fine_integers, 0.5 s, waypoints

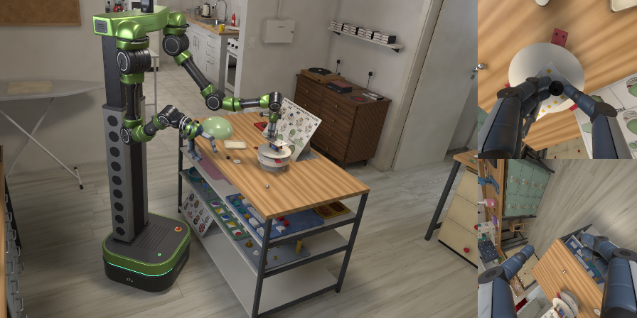R 505 -361 325, 62 -12 -78, -78 -1 -62, 72, tips 0 -45 145, 12 44 147, -12 44 147. L 666 291 186, 1 -7 -100, -10 99 -7, 18, tips 0 18 146, 12 -17 146, -12 -17 147. Base. Camera 1010 -1755 1093, -22 86 -47, 95 29 9
50474,-36143,32502,-18369,19038,-7672,7216,0,-4502,14508,1152,4409,14658,-1152,4439,14678,66645,29114,18621,-1499,31320,-1078,1805,0,1790,14569,1152,-1730,14606,-1152,-1721,14652,0,0,0

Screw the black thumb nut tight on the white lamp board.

50457,-36124,32517,-18368,19037,-7676,7271,0,-4502,14522,1152,4421,14655,-1151,4475,14678,66746,29103,18566,7338,30725,-1150,0,0,-195,13630,1152,-274,14043,-1151,-156,14001,3,5,4
